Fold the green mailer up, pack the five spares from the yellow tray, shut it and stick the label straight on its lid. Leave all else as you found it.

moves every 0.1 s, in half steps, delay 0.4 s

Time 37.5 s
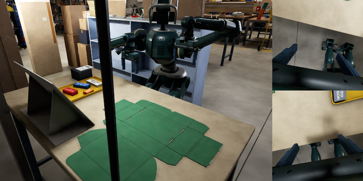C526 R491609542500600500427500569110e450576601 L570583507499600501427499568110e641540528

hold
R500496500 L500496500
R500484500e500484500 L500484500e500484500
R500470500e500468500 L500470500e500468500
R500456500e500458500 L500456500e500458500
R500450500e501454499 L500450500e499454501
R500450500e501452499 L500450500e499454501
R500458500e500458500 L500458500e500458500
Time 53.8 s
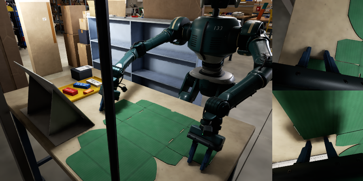C526 R458633454469589467573500432036e505572541 L552633366469589467427500568036e631563423

R538506547513500488500 L538508544515500486500
R541506549516500485500 L542508548516500485500
R545506551518500484500 L545508551518500484500
R545506551518500484500 L546508552518500484500
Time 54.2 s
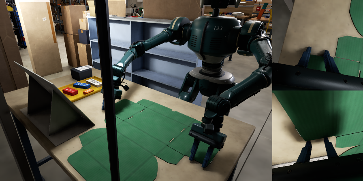C526 R464634460473592472573500431036e502572546 L558633372473592471427500569036e637561421

R544506550516500485500 L546508552518500484500
R545506551515500486500 L548508554519500482500
R544506550515500486500 L548508551519500482500
R542506548516500485500 L544508550518500484500
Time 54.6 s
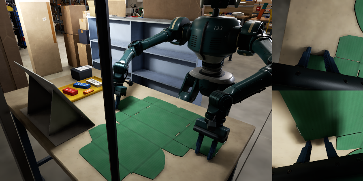C526 R471634469482597481573500431036e500572552 L565633381481596479427500568036e643559419

R537506542515500486500 L540508545516500485500
R531506536512500489500 L535508541513500488500
R526504528509500492500 L530508532512500489500
R518504519506500495500 L522506523509500492500
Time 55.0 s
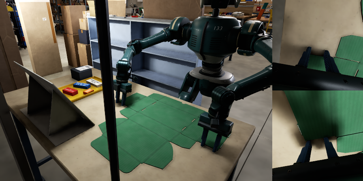C526 R480634479492599492573500431036e499571558 L575634391491599490427501568036e649558418

R510504510 L512506513
L507506507
hold
hold
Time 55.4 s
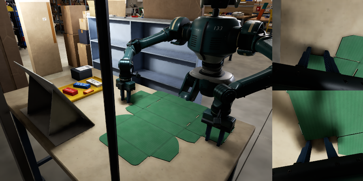C526 R487635486499600499573500432035e498572561 L581634398499600498427501568036e651557418

hold
R497500497 L500502500
R496494490500500497510 L497498497
R498484477 L497484494
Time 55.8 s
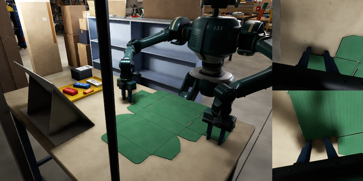C526 R487635487499600500573500432035e498572561 L582634399500600499427501568036e652557418

R503474465499500496512 L503472497
R514474451499500493500 L518476513501500501500
R523482440497500491505 L529488528
R527494439498500489500 L527506526
R526506446498498489500 L519520520
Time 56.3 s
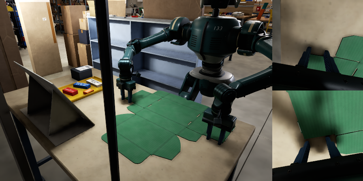C526 R487633484501600500573499432050e499571557 L582632398500600499427501568036e652556418

R518518461497498491500 L511528512
R511522476499500496500 L504526504
R506518489 L500518500
R504512493 L500520500
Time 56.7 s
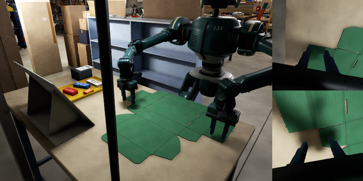C526 R492630472509600499573492432058e502571544 L587631403500600500427500568036e658556418

R507508490 L500522500
R512504486
R515504483
R512504486
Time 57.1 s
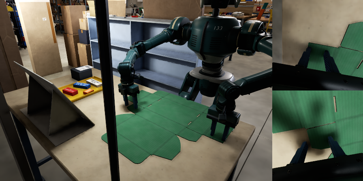C526 R495633467512599498573490432058e505572541 L588633404500600499427500568036e659557418

R512504486
hold
hold
R509502489
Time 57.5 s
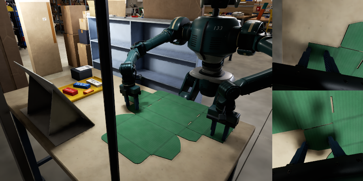C526 R496633466511599499572491432059e505572539 L588633404500600499427500568036e658557418

R509498489
R509488489
R509476489 L499520501500500500500
R513464485
R518458484
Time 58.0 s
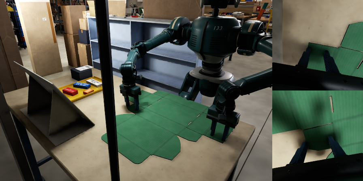C526 R496633466510599499572492432059e506572539 L588633404500600499427501568036e658557418

R523458478 L499522501501500501500
R528462474
R526468475499498496500
R513474482
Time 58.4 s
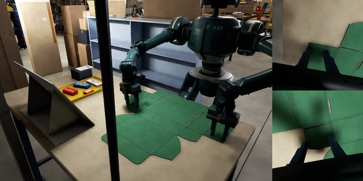C526 R496628465510599499572492432059e505569538 L588633404501600499427501568036e658557418

R507484490
R499488499497500497500
R486492508493500490500
R477498516488500481500
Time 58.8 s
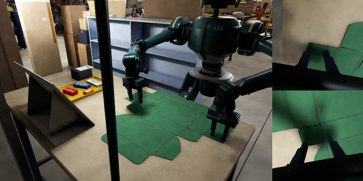C526 R501620460512599498573490432058e506566535 L588633404500600499427501568036e658557418

R471512525481498471500
R469528526477498464500
R474540522474498464500
R481542515474498467500
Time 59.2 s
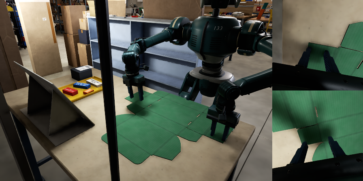C526 R500617461517598494572483433058e504566539 L588633404500600499427501568036e658557418

R488534508481498474500
R496524501488498484500
R499512499495500494500
R499506499
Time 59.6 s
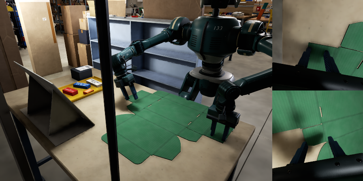C526 R494624467545586476564451441058e502574547 L588633404500600499427501568036e658557418

R499502499500500500500
hold
hold
R499506496504502504500
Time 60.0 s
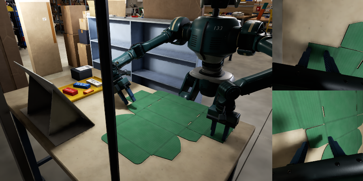C526 R494627468551581471560443444058e503576548 L588633404500600499427501568036e658557418

R499510496507502510500
R502516493509502519500
R502518493512504524500
R506514492509504519500
R509510489504504510500
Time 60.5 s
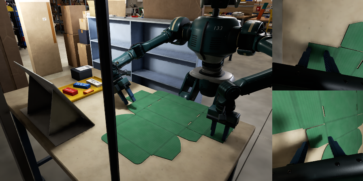C526 R494627467549583472561445443058e503576548 L588633404500600499427501568036e658557418

R509504489501500501500
R507498490499498493500
R506490492492496483500
R507482490490494474500
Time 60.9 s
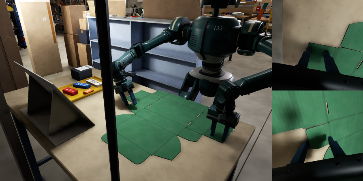C526 R495630466536590477567458438058e503576548 L588633404500600499427501568036e658557418

R510480488487492468500
R513482485488490467495
R515494483495490474500
R520504481503490486471
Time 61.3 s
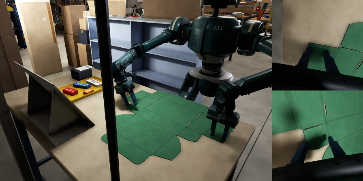C526 R495629465542587475564451440058e504576546 L588633404500600499427501568036e658557418

R519512482509492497500
R523518478510494505462
R512514486508498506500
R506508492507500504500
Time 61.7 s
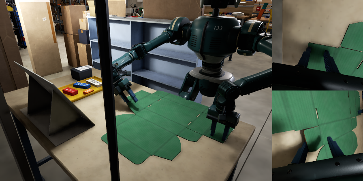C526 R498626463560576474556437447049e507574537 L588633404500600499427501568036e658557418

R503506494
hold
hold
R499502499500500500495
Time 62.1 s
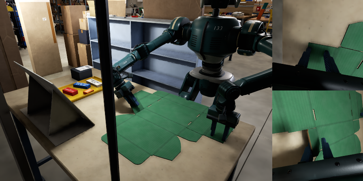C526 R501628460558579481560442444009e510573532 L588633404500600499426501568036e658557418

hold
hold
hold
hold
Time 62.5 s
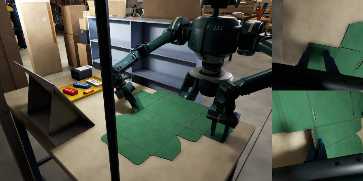C526 R502628460558579481560443444004e510574532 L588633404500600499426501568036e658557418

hold
hold
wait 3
R499502501490498504500
R500500503478498509500
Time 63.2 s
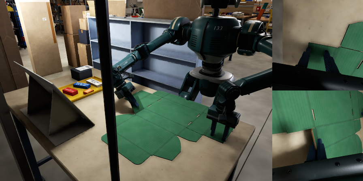C526 R502628460559579481559442444002e510574532 L588633404500600499426501568036e658557418

R501498507463496513500
R503496509450492517500
R504496513441490522500
R507494516434486526500
R506498519433482528500
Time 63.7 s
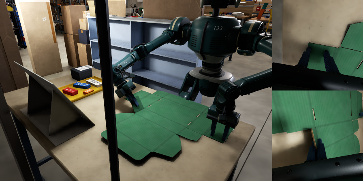C526 R502627461555576465564435458002e506578544 L588633404500600499426501568036e658557418

R506500519435480528500
R507502516438474528500
R505504514438470528500
R504506513441464528500 L501518501
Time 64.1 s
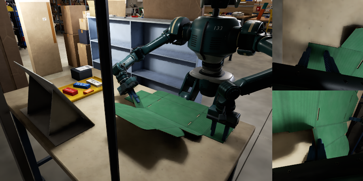C526 R504625464549562439575434493002e505588567 L588633404500600499427501568036e658557418

R502508511445460529500 L501514501503498500500
R501508510449458531500 L500500500516486502500
R500508508454458532500 L501484499531472501500
R501508507462464530500 L502470496548456502500
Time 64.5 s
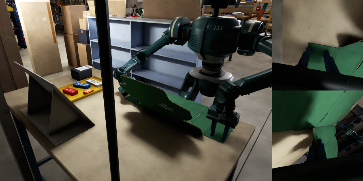C526 R505624467555539426581455537002e510596574 L588633404500600499427500568036e658557418

R501508504471472525500 L497462494561444503500
R501510501484484515500 L495464494566438504500
R500510500494494508500 L489466494569436504494
L485470495569436504500
